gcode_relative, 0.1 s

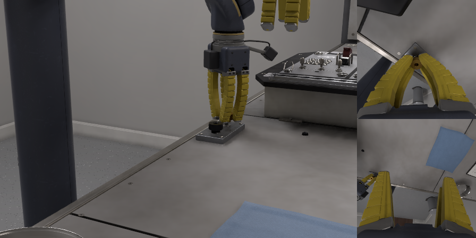R 591 -529 1030, 0 0 -100, -20 -98 0, 110. L 498 -226 808, 0 -2 -100, 50 -87 2, 11. Camera 540 -1278 1103, -13 95 -27, 99 13 0

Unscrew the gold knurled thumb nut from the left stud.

T2 G91 G1 X0.0 Y0.0 Z0.0 A0.0 B0.0 C0.0 S26.0
